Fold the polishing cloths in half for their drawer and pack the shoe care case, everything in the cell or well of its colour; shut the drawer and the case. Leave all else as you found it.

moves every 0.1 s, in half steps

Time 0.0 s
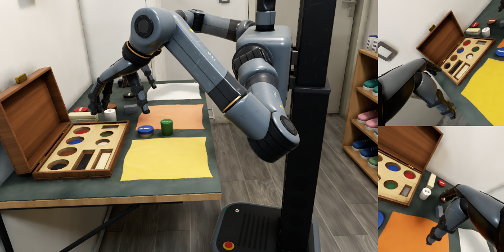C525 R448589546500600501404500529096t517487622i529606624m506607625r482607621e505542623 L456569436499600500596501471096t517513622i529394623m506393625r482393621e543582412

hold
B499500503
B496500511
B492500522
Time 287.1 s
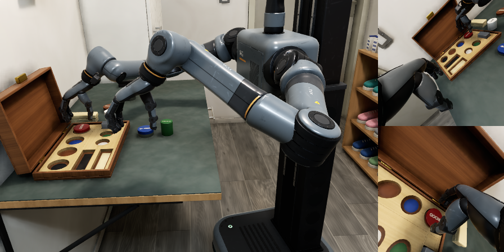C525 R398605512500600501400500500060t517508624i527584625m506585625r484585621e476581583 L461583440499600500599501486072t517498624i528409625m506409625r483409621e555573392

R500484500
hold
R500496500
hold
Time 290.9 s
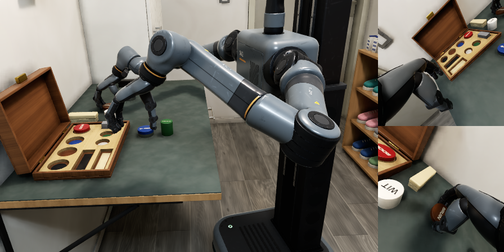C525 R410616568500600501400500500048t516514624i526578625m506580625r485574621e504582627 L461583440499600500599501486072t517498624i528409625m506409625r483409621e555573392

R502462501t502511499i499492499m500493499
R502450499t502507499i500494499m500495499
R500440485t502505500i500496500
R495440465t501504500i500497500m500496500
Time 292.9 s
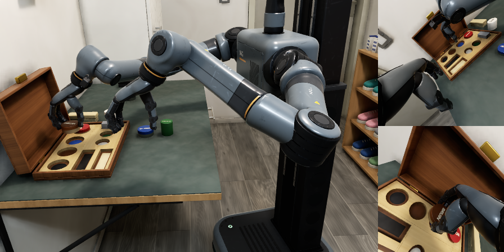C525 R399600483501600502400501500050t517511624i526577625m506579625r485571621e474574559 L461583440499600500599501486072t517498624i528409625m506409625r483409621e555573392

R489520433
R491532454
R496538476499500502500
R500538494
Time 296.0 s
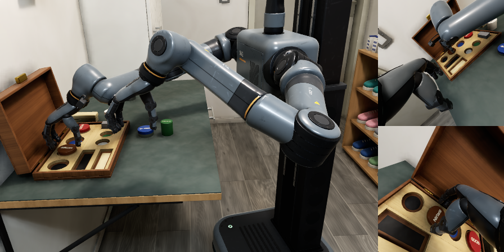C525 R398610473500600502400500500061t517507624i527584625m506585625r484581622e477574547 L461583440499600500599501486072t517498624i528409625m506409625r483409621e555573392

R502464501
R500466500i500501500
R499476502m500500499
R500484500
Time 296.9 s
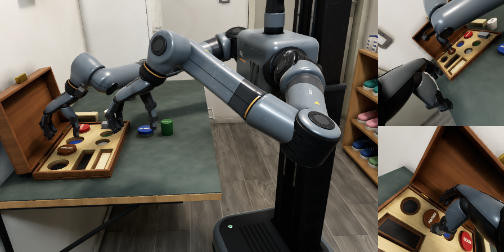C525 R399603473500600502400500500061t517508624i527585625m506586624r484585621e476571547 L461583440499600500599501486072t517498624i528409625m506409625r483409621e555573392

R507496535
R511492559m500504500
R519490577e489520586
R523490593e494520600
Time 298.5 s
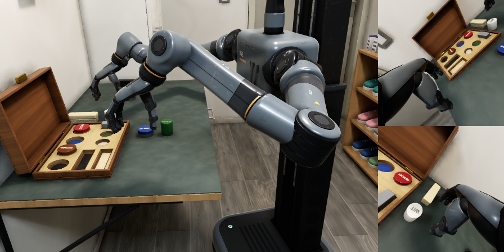C525 R415601556500600501400500499069t517504624i527590625m506590624r484590621e498580622 L461583440499600500599501486072t517498624i528409625m506409625r483409621e555573392

R522504603
R522502605
R521498609
R521500607
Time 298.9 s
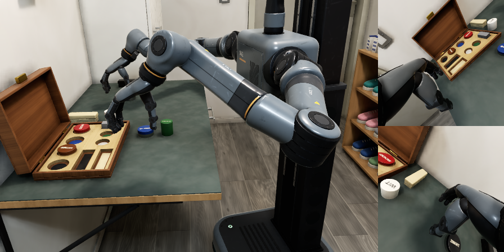C525 R420601580500600501400500499069t517504624i527590625m506590624r484590621e515573636 L461583440499600500599501486072t517498624i528409625m506409625r483409621e555573392

R520504605
R517512598
R516520587
R513540559
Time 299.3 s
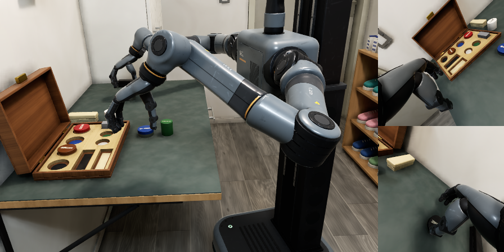C525 R424604601500600501400500499069t517504624i527590625m506590624r484590621e529572641 L461583440499600500599501486072t517498624i528409625m506409625r483409621e555573392

R508556531e522520502
R503554511e514512502
R501544502
R500532500
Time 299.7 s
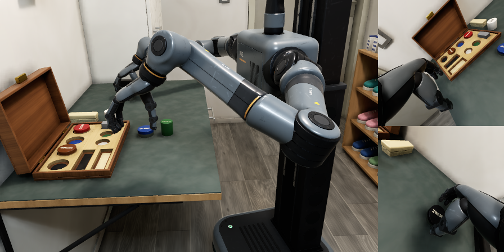C525 R425615606500600501400500499069t517504624i527590625m506590624r484590621e533575641 L461583440499600500599501486072t517498624i528409625m506409625r483409621e555573392

R500518500
R500510500
hold
hold
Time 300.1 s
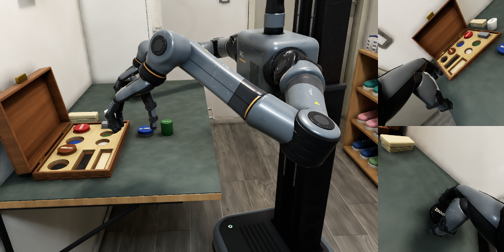C525 R425617606500600502400500500069t517504624i527590625m506590624r484590621e533576641 L461583440499600500599501486072t517498624i528409625m506409625r483409621e555573392

hold
Rt500504500i500495500m500494500r500495500
Rt500510500i499490500m500489500r501490500
Rt500511500i499490500m500489500r501490500
Rt500506500i500497500m500499500r500495500
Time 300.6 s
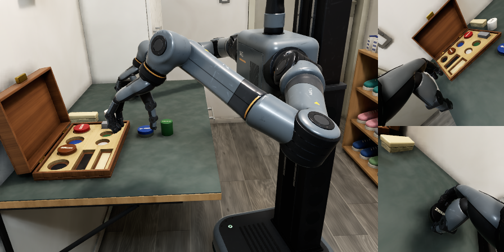C525 R425617606500600502400500500052t517512624i527580625m506581624r484581621e533576641 L461583440499600500599501486072t517498624i528409625m506409625r483409621e555573392

Rt501515498i499493499m500497499r500495499
Rt502524496i499488499m500494499
R500492500t502525495i499485498m500492499
R500482500i499484498m500489499r500498500
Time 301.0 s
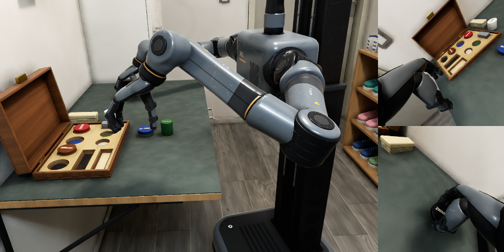C525 R425616606500600501400500500048t517516623i527580625m506582624r485577621e533576641 L461583440499600500599501486072t517498624i528409625m506409625r483409621e555573392

R501468498t501518497i499487498m500490499r500496500
R501452498t501514498i499489499m500492499
R497440487500498500500t501511499i499492499m500494499
R493438465t501508499i500494499m500495499
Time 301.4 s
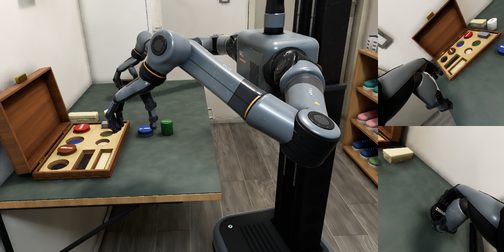C525 R425605603500600501400500499049t516515624i527580625m506581625r485573621e532573642 L461583441499600500599501486072t517498624i528409625m506409625r483409621e555573392

R488450437500496500500t501506499i500495499
R483472409500494500500t501505500i500496500m500496500
R480490395500492500500i500497500
R480496395500492500500
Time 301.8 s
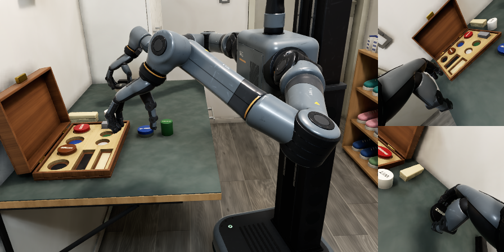C525 R421600586500600502400500495050t517513624i526579625m506580625r485573621e520568639 L461583440499600500599501486072t517498624i528409625m506409625r483409621e555573392

R482498396498492499500t501507499m500497499
R481500393498492501500i500496500
R481502393499492502500
R482502398499492502500
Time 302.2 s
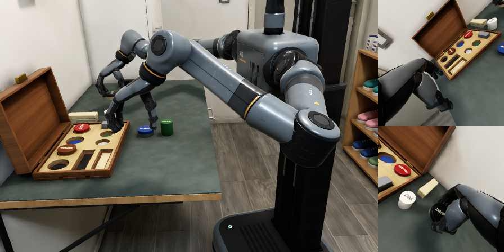C525 R417600560500600502401500488050t517513623i526579625m506580625r485573621e504575629 L461583440499600500599501486072t517498624i528409625m506409625r483409621e555573392

R482500398499494502500
R482498396500494500500
R482498396498492499500
R480500395498492501500
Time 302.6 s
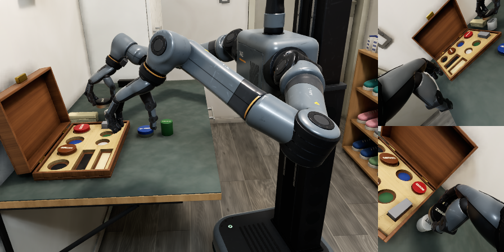C525 R413600537501600501401501483050t517513623i526579625m506580625r485573621e490580613 L461583440499600500599501486072t517498624i528409625m506409625r483409621e555573392

R480500395499492502500
R480500395499492502500
R479498393499492502500t500506500
R481498393500492500500i500497500e464488416
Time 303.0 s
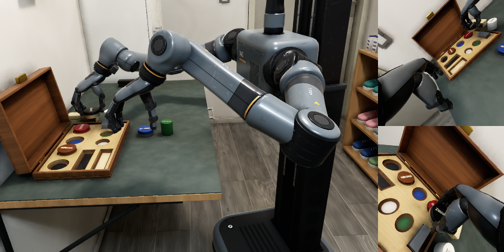C525 R408600513500600502403501477050t517513624i526579625m506580625r485573621e479581595 L461583440499600500599501486072t517498624i528409625m506409625r483409621e555573392

R482498396498492499500e470482418
R482496396498494501500
R482496398499494502500
R480500395498492501500
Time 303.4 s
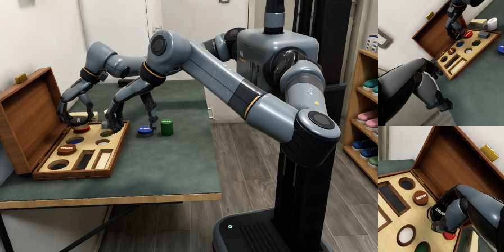C525 R405600493500600502404501473050t517513624i526579625m506580625r485573621e474577574 L461583440499600500599501486072t517498624i528409625m506409625r483409621e555573392

R479504393498492501500
R479504393499492502500
R480502397499492502500
R483502402498494501500
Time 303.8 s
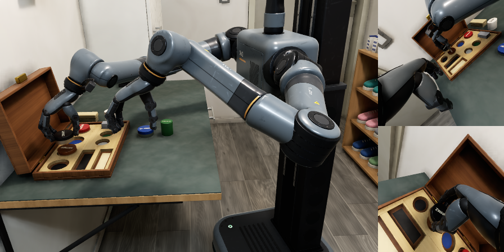C525 R400601466501600503406501466050t517513624i526579625m506580625r485573621e475570550 L461583440499600500599500486072t517498624i528409625m506409625r483409621e555573392

R485510417498496501500
R488524437498496501500
R491534463
R493540486
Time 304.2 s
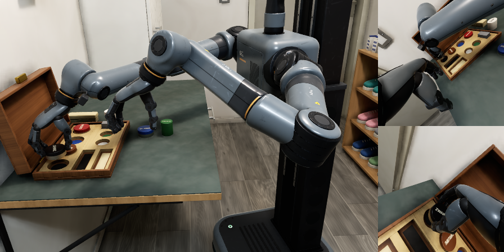C525 R399606454500600502407501464050t517513624i526579625m506580625r485573621e484564529 L462583440499600500599501486072t517498624i528409625m506409625r483409621e555573392

R496536501
R497526503
R498514501
hold
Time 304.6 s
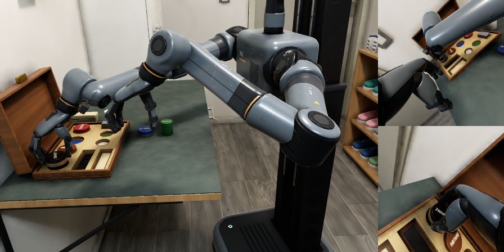C525 R398611454500600501407500464050t517513624i526579625m506580625r485573621e485566527 L461583440499600500599501486072t517498624i528409625m506409625r483409621e555573392

hold
hold
hold
hold
R502502501
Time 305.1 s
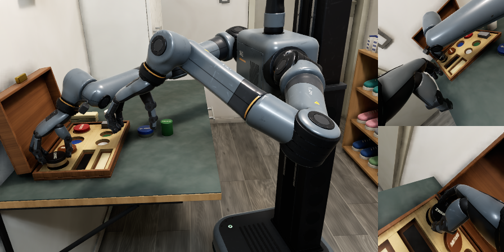C525 R398611454500600501407500464050t517513624i526579625m506580625r485573621e485566527 L461583440499600500599501486072t517498624i528409625m506409625r483409621e555573392

R502506501
R502508501
R502506501
R500504500
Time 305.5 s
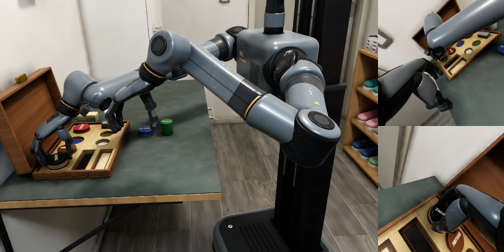C525 R399613454500600501407500464050t517513624i526579625m506580625r485573621e485568528 L461583440499600500599501486072t517498624i528409625m506409625r483409621e555573392

R500504500
R500504500
hold
R500502500
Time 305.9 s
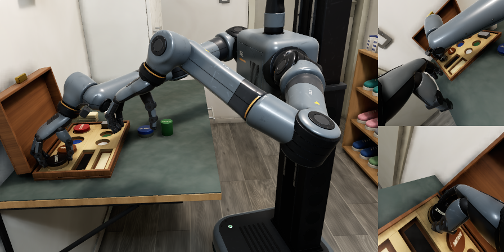C525 R398614454500600501407500464050t517513624i526579625m506580625r485573621e485568528 L461583440499600500599501486072t517498624i528409625m506409625r483409621e555573392

hold
hold
hold
R501498502t500503500i500498500m500498500
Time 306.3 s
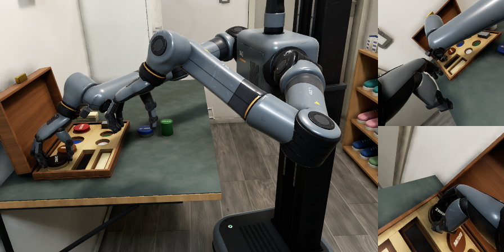C525 R398614454500600501407500464050t517513624i526579625m506580625r485573621e485568528 L461583440499600500599501486072t517498624i528409625m506409625r483409621e555573392

R505498503t500501500i500499500m500499500
Rt500499500i500501500m500501500r500501500
R502496501t500498500i500502500m500502500r500502500
R501490498t500498500i500503500m500503500r500503500
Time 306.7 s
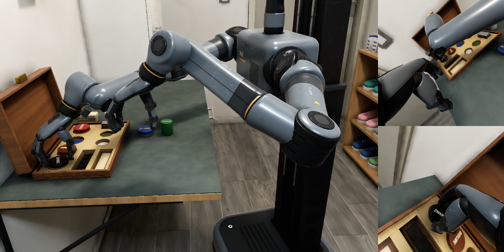C525 R399614455500600501407500464052t517512624i527580625m506581625r485574621e484569530 L461583440499600500599501486072t517498624i528409625m506409625r483409621e555573392

R501484498500498500500t500497500i500504500m500503500r500504500
R500476500i500504500r499509500
R500468500
R500466500r499506500
